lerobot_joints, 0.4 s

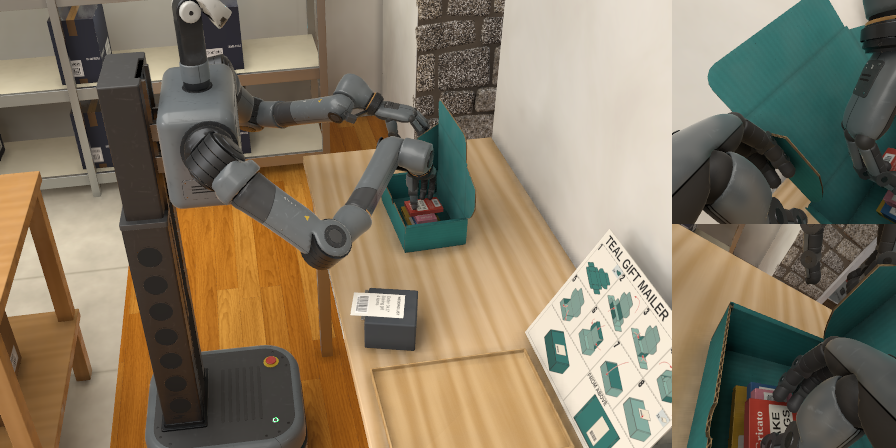R joints 44 28 -46 97 58 -67 -8, 571 34 867, -1 0 -100, 41 91 0, 31, tips 16 23 124, 26 70 124, 6 70 125, -15 70 121. L joints 12 43 -22 127 22 -56 28, 584 157 963, 38 -14 -91, -85 33 -41, 30, tips 17 -23 124, 26 -70 124, 6 -70 125, -15 -70 121. Torso joints 629. Base. Camera 181 -1681 2021, 8 81 -57, 99 -12 -3
{"right_j1.pos": 43.9, "right_j2.pos": 28.4, "right_j3.pos": -46.0, "right_j4.pos": 97.2, "right_j5.pos": 57.8, "right_j6.pos": -66.8, "right_j7.pos": -7.8, "right_grip.pos": 32, "right_thumb_x.pos": 16.3, "right_thumb_y.pos": 22.7, "right_thumb_z.pos": 124.1, "right_index_x.pos": 25.6, "right_index_y.pos": 69.9, "right_index_z.pos": 124.4, "right_middle_x.pos": 5.6, "right_middle_y.pos": 70.3, "right_middle_z.pos": 124.7, "right_ring_x.pos": -14.7, "right_ring_y.pos": 70.3, "right_ring_z.pos": 121.2, "left_j1.pos": 12.0, "left_j2.pos": 43.0, "left_j3.pos": -22.4, "left_j4.pos": 126.6, "left_j5.pos": 21.8, "left_j6.pos": -56.2, "left_j7.pos": 28.4, "left_grip.pos": 32, "left_thumb_x.pos": 16.8, "left_thumb_y.pos": -23.3, "left_thumb_z.pos": 123.7, "left_index_x.pos": 25.6, "left_index_y.pos": -70.0, "left_index_z.pos": 124.4, "left_middle_x.pos": 5.6, "left_middle_y.pos": -70.5, "left_middle_z.pos": 124.6, "left_ring_x.pos": -14.7, "left_ring_y.pos": -70.3, "left_ring_z.pos": 121.1, "t1.pos": 629.1, "forward.pos": 0.0, "left.pos": 0.0, "turn_left.pos": 0.0}

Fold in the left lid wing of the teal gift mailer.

{"right_j1.pos": 43.2, "right_j2.pos": 28.1, "right_j3.pos": -46.3, "right_j4.pos": 96.3, "right_j5.pos": 57.8, "right_j6.pos": -65.5, "right_j7.pos": -8.6, "right_grip.pos": 16, "right_thumb_x.pos": 17.3, "right_thumb_y.pos": 28.0, "right_thumb_z.pos": 123.4, "right_index_x.pos": 25.5, "right_index_y.pos": 70.0, "right_index_z.pos": 124.4, "right_middle_x.pos": 5.6, "right_middle_y.pos": 69.4, "right_middle_z.pos": 123.7, "right_ring_x.pos": -15.0, "right_ring_y.pos": 70.2, "right_ring_z.pos": 121.3, "left_j1.pos": 23.2, "left_j2.pos": 28.7, "left_j3.pos": -31.9, "left_j4.pos": 116.2, "left_j5.pos": -1.4, "left_j6.pos": -72.6, "left_j7.pos": 44.5, "left_grip.pos": 32, "left_thumb_x.pos": 16.9, "left_thumb_y.pos": -23.6, "left_thumb_z.pos": 123.8, "left_index_x.pos": 25.6, "left_index_y.pos": -71.3, "left_index_z.pos": 124.9, "left_middle_x.pos": 5.6, "left_middle_y.pos": -69.7, "left_middle_z.pos": 124.1, "left_ring_x.pos": -15.2, "left_ring_y.pos": -71.0, "left_ring_z.pos": 121.1, "t1.pos": 628.5, "forward.pos": 0.0, "left.pos": 0.0, "turn_left.pos": 0.0}
